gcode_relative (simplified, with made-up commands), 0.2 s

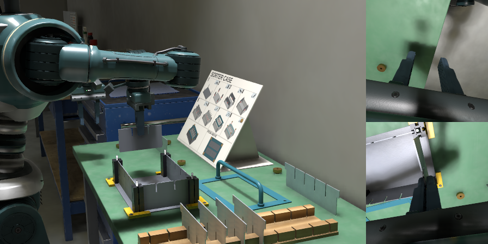R 369 22 154, 1 0 -100, 16 99 0, 1. L 297 279 145, 0 0 -100, -99 17 0, 40. Base. Camera -229 -1357 529, 46 86 -23, 88 -48 -3

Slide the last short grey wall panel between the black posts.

T1 G91 G1 X0.0 Y0.1 Z-14.4 A0.0 B0.0 C0.0 S0.5
